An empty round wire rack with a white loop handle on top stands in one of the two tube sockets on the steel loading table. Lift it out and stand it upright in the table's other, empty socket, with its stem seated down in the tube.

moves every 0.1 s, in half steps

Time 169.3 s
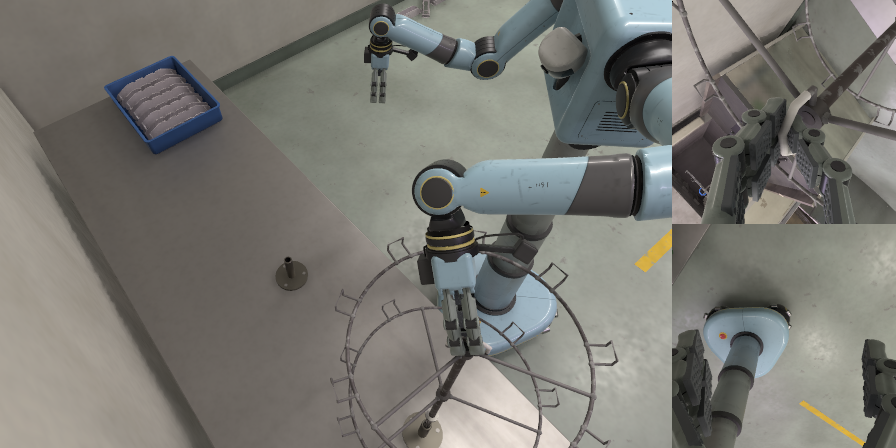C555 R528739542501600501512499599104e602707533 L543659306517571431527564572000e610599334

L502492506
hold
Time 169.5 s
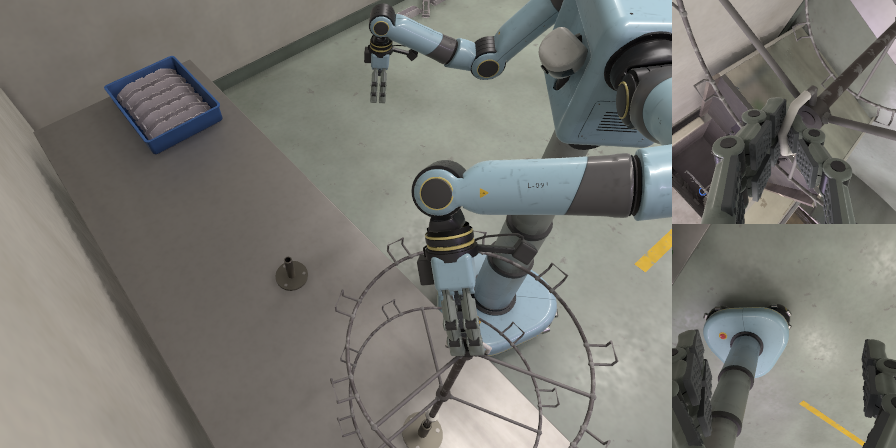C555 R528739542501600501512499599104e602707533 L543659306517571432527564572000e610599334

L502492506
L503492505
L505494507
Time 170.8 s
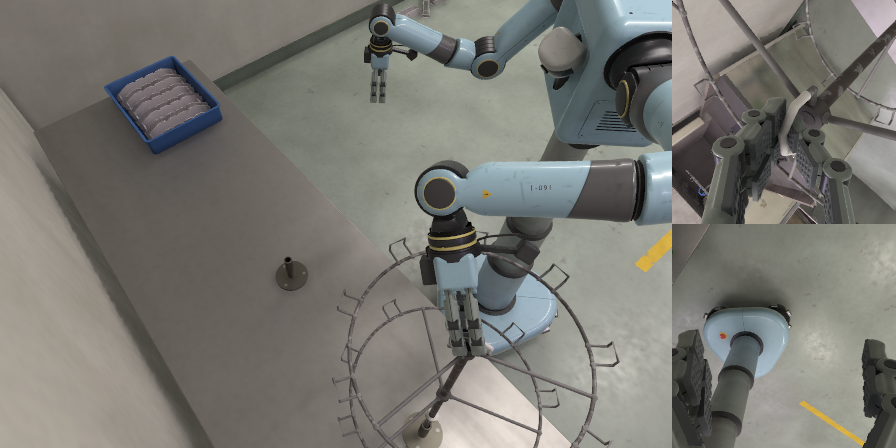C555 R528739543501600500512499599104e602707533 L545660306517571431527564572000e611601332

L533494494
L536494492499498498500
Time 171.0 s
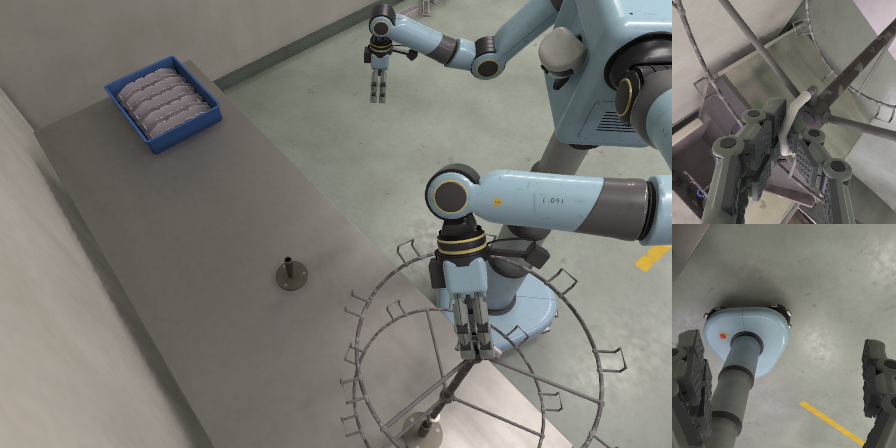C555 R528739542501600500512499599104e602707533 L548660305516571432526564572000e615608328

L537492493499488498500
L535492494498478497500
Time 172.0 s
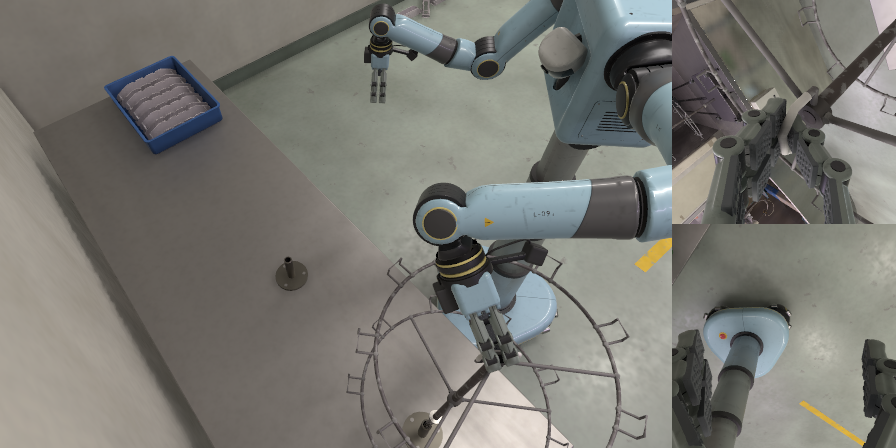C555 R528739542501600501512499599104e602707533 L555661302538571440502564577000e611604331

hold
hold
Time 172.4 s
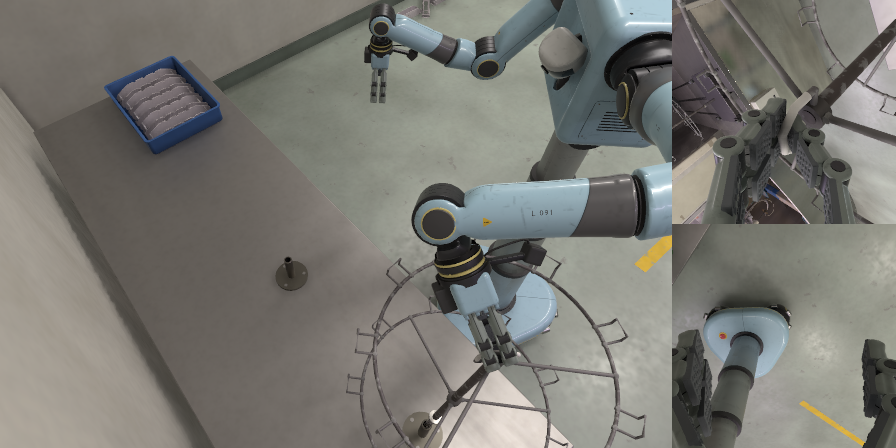C555 R528739542501600501512499599104e602707533 L554661302538571440502564577000e610603332

L473500514
L461504518
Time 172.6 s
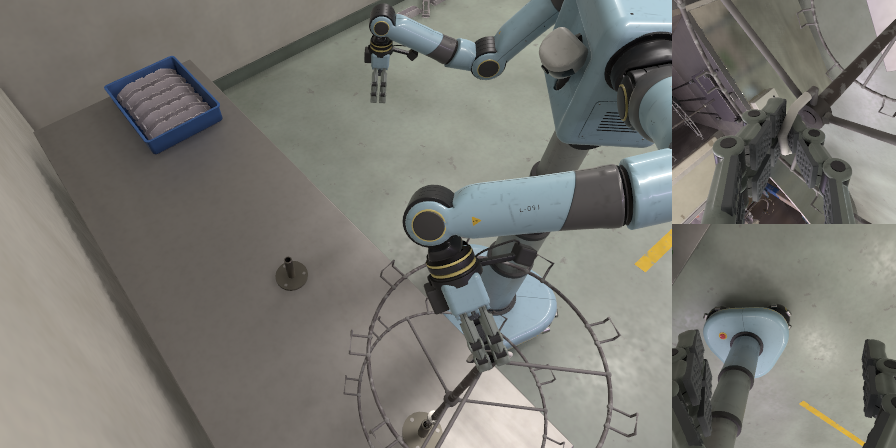C555 R528739542501600501512499599104e602707533 L551663303539570441503564577000e607600335

L458514520
L466526517
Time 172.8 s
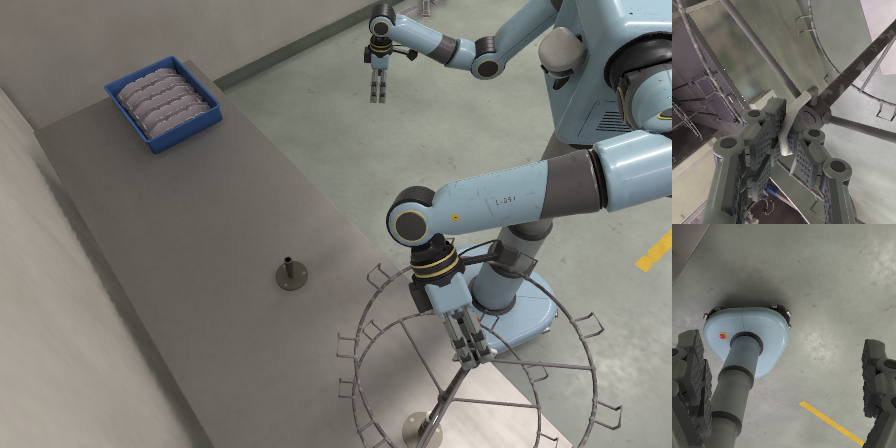C555 R528739543501600501512499599104e602707533 L546666305539570441503564577000e600596340

L481538511
L495542506
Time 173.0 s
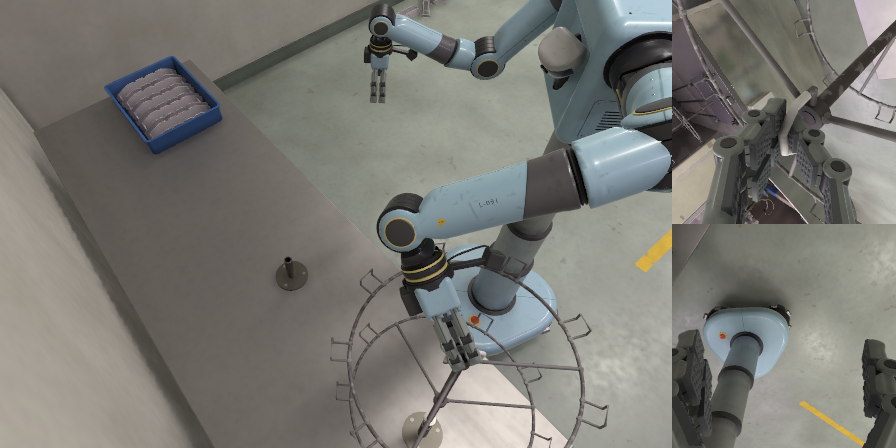C555 R528739543501600501512499599104e602707533 L544671305539570440503564577000e595596342

L503540505
L503530505
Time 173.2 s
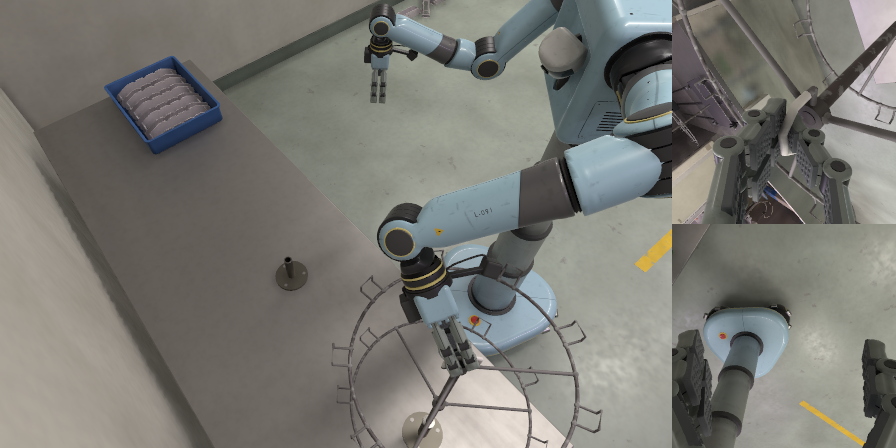C555 R528739542501600501512499599104e602707533 L545676305539570440503564577000e594598342

L502518506
L500508507
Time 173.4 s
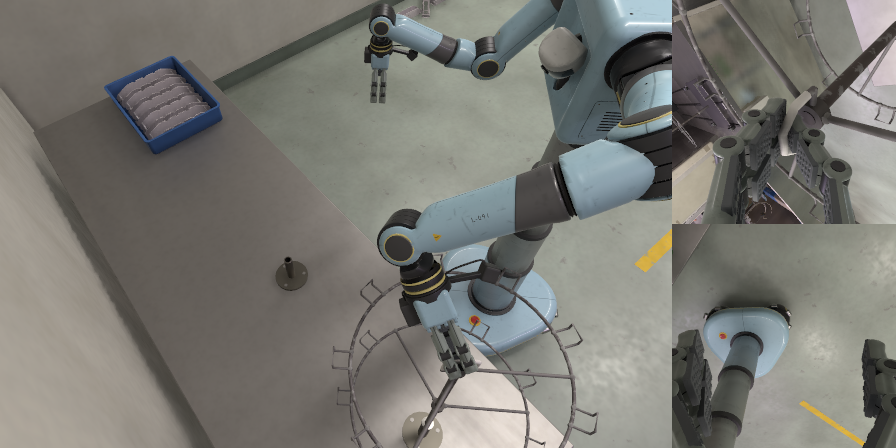C555 R528739542501600501512499599104e602707533 L545679305539570440502564577000e593599342

L502504506
L502504506500502500500
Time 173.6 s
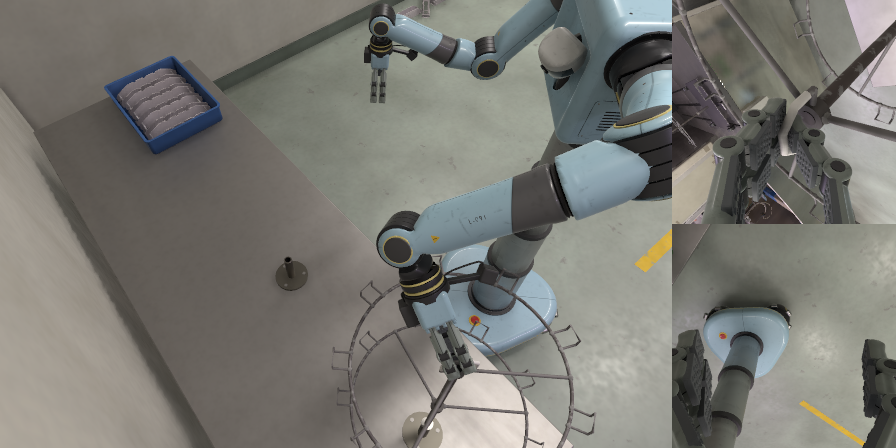C555 R528739543501600501512499599104e602707533 L545681305538570440503564577000e592600342

hold
hold
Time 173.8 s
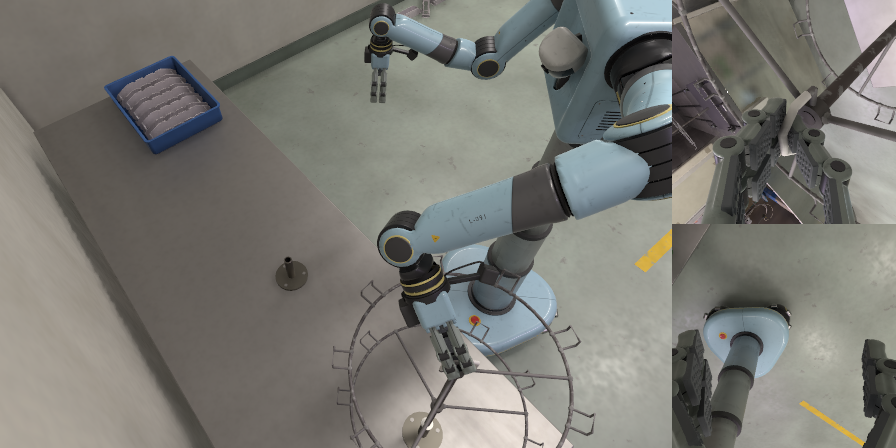C555 R528739543501600500512499599104e602707533 L545681306538570440503564577000e592600342

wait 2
L501492504
hold
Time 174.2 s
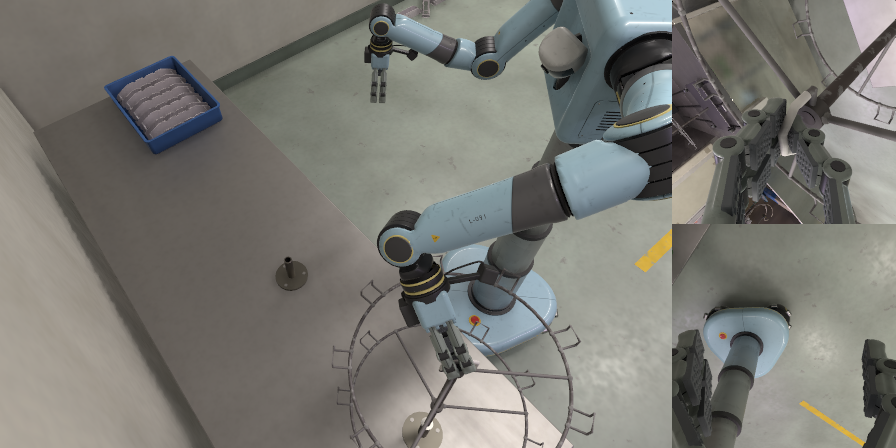C555 R528739543501600501512499599104e602707533 L545681306538571440503564577000e592600342

L502492503499500498500
hold
L503498500500500500516
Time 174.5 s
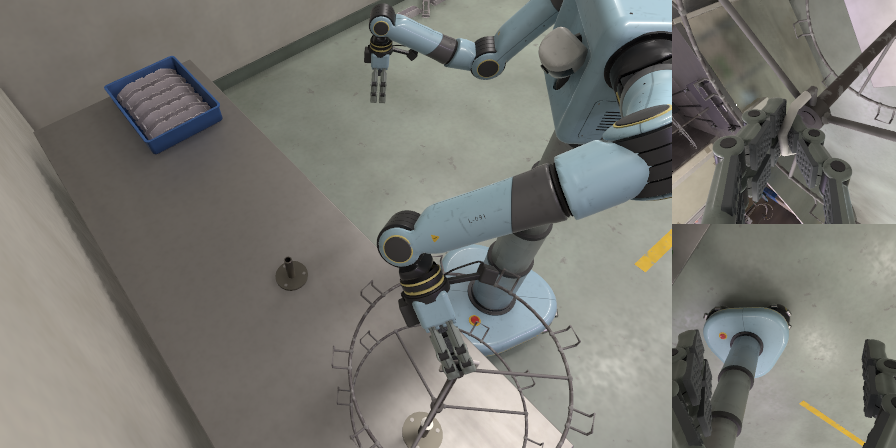C555 R528739543501600501512499599104e602707533 L545681306538570440503564577000e592600342

hold
hold
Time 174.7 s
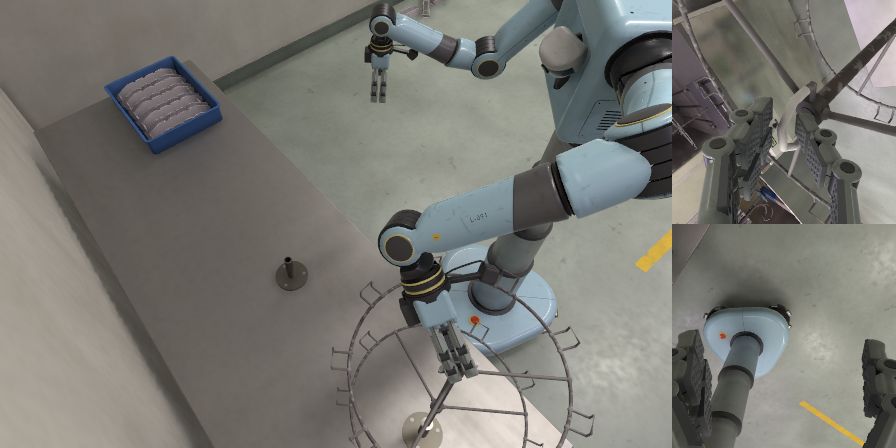C555 R528739543501600500512500599104e602707533 L545680306538571440503564577022e592600342

hold
L500498503500500500500
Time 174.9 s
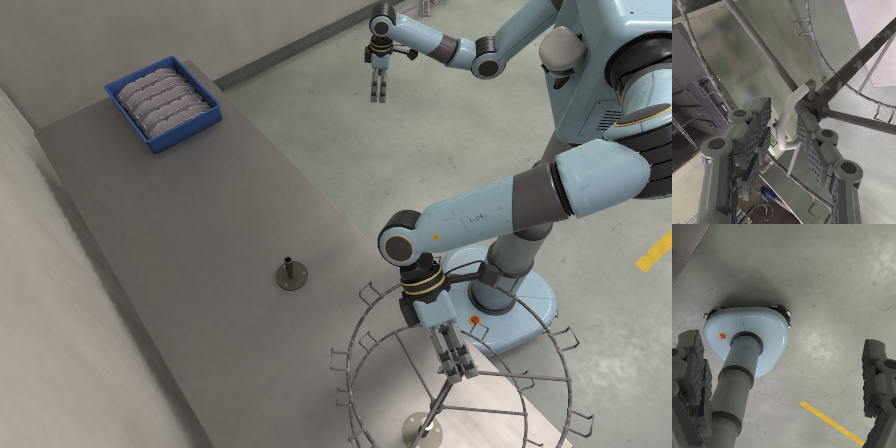C555 R528739543501600500512499599104e602707533 L545681306538570440503564577022e592600342

L497488510
L491476519
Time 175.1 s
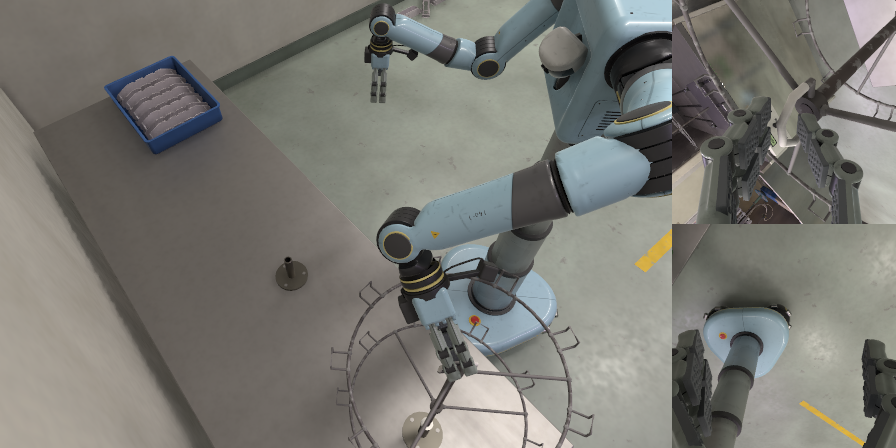C555 R528739543501600500512499599104e602707533 L544679307538571440503564577022e592599343

L483462532
L475452540
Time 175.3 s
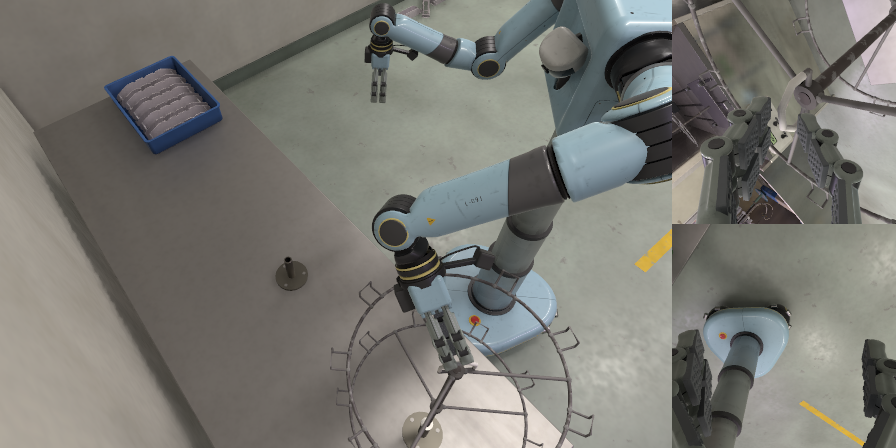C555 R528739543501600500512499599104e602707533 L542675310538570440503564577022e591596345

L471444548
L469442549501498502540
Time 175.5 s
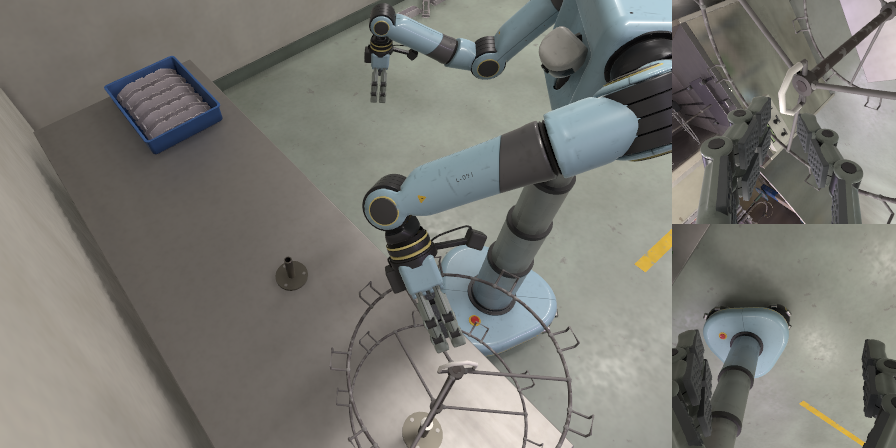C555 R528739543501600500512499599104e602707533 L539669316538570440503564577022e588592350

L472444547501498502540
L476452539500500500540
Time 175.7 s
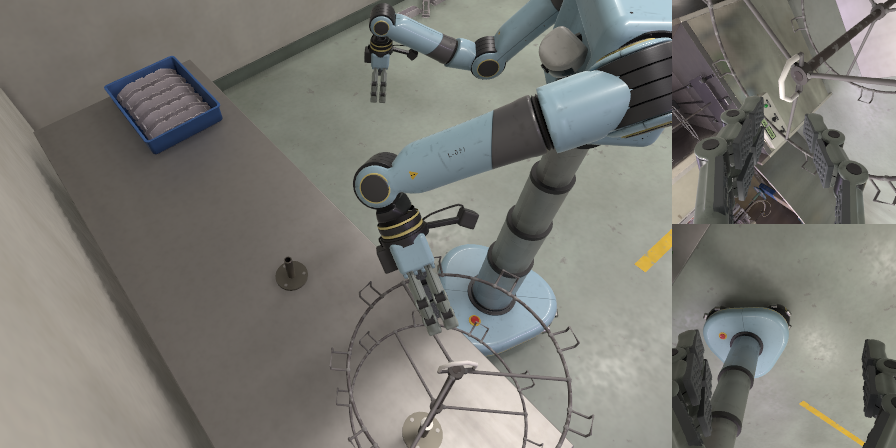C555 R528739543501600500512499599104e602707533 L536663320538571440502564577039e586588355

L483466527500500500540
L490480517500500500540
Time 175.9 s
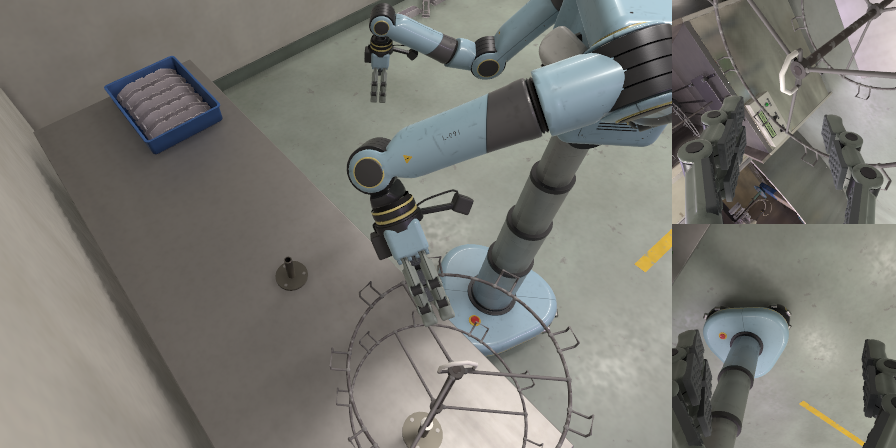C555 R528739543501600500512499599104e602707533 L534660323538571440502564577066e585586359

L497490507500500500540
L501496502500500500531
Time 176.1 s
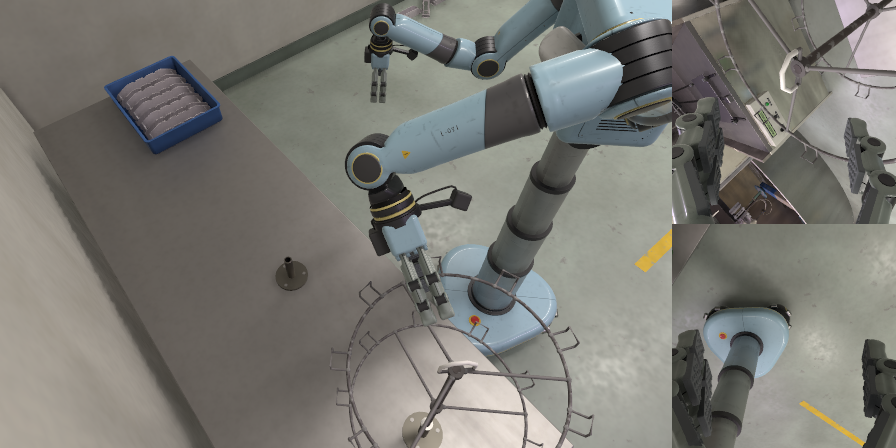C555 R528739543501600500512499599104e602707533 L534659324538570440502564577087e584585360

hold
hold
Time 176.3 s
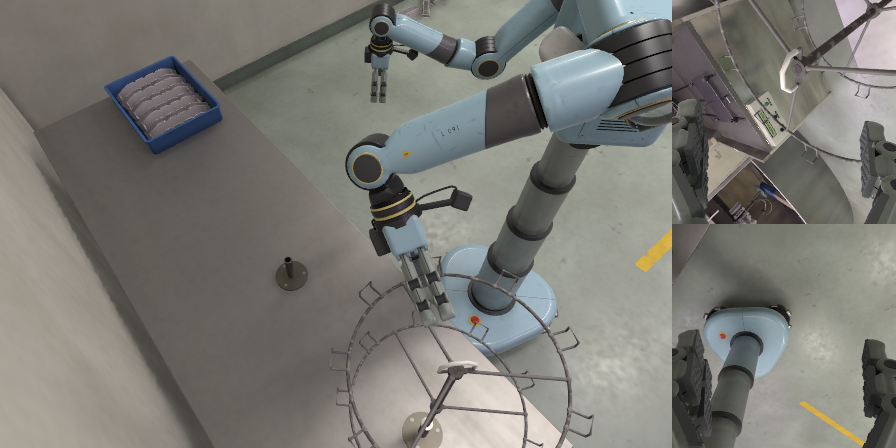C555 R528739543501600500512499599104e602707533 L534659324538570440502564577104e584585360

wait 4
L499500498
L498500497
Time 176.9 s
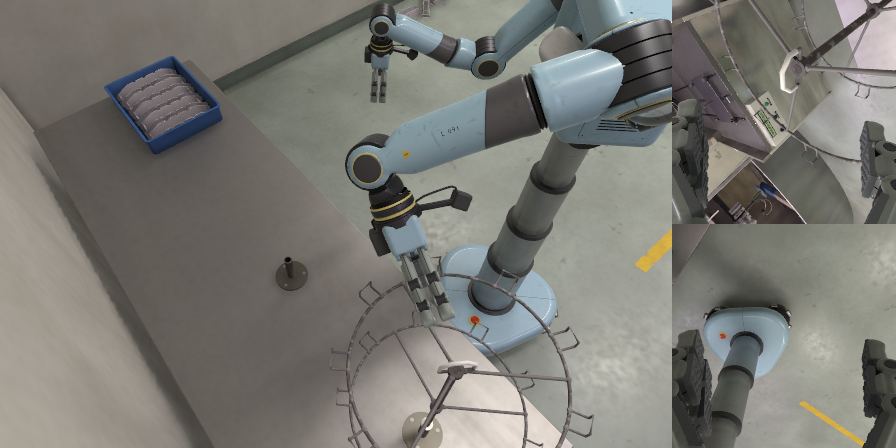C555 R528739543501600500512499599104e602707533 L534659323538571440502564577104e584585360

hold
L502500499
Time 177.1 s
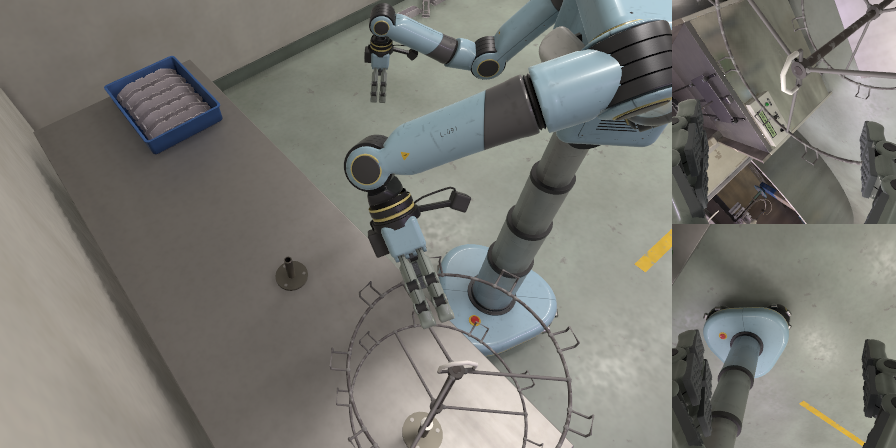C555 R528739543501600500512499599104e602707533 L533660323538571440502564577104e584585360

hold
hold
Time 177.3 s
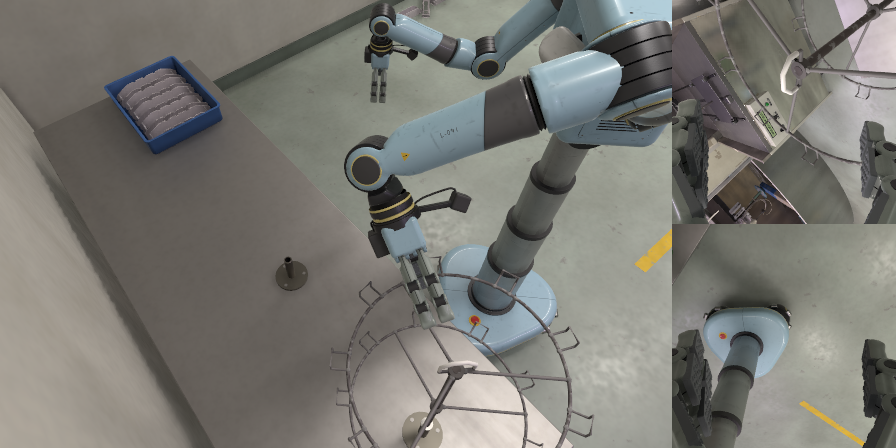C555 R528739543501600500512499599104e602707533 L533660323538570440502564577104e584585360

hold
hold
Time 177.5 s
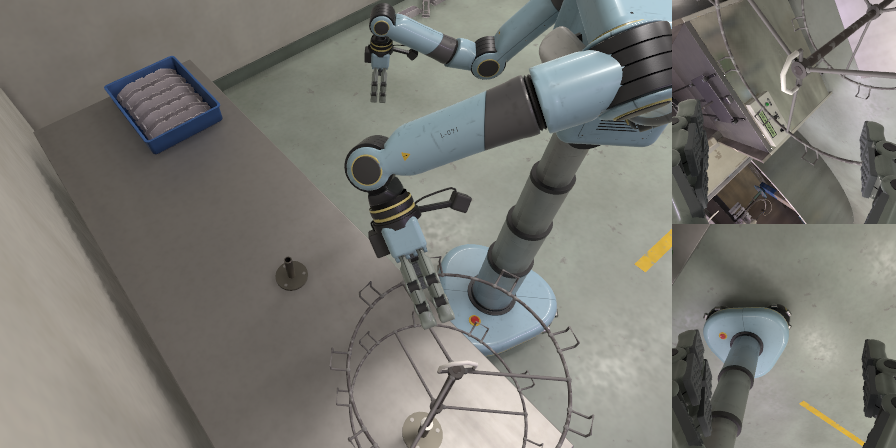C555 R528739543501600500512499599104e602707533 L533660323538570440502564577104e584585360

hold
hold
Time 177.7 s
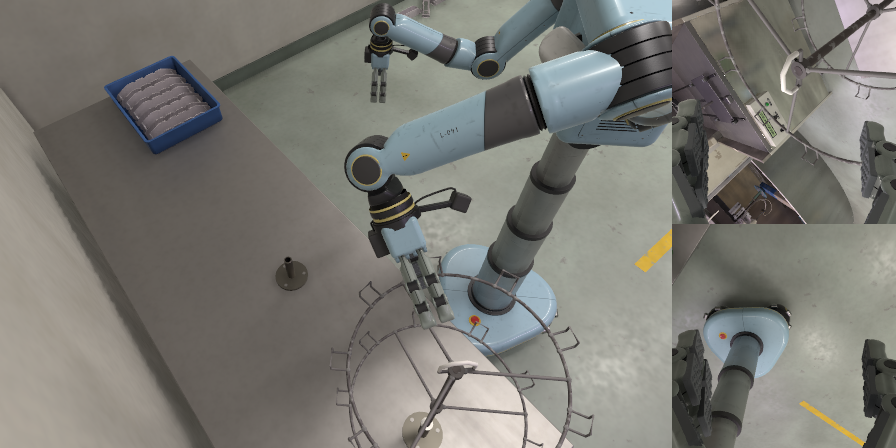C555 R528739543501600500512499599104e602707533 L533660323538570440502564577104e584585360

hold
hold
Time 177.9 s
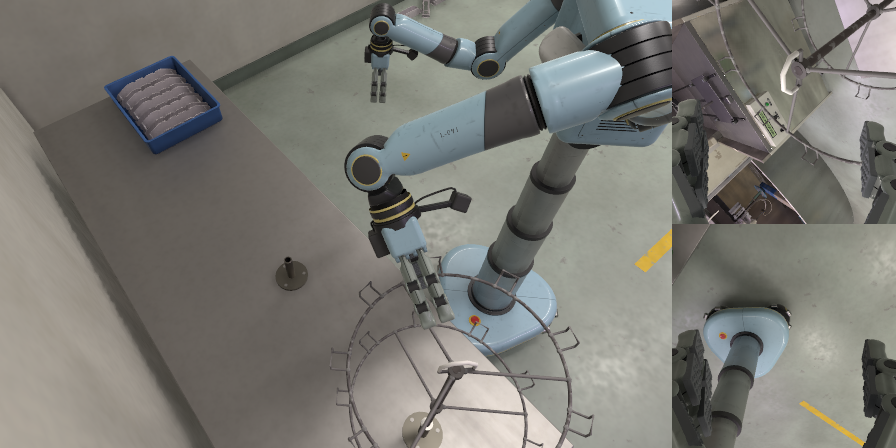C555 R528739543501600500512499599104e602707533 L533660323538570440502564577104e584585360

done
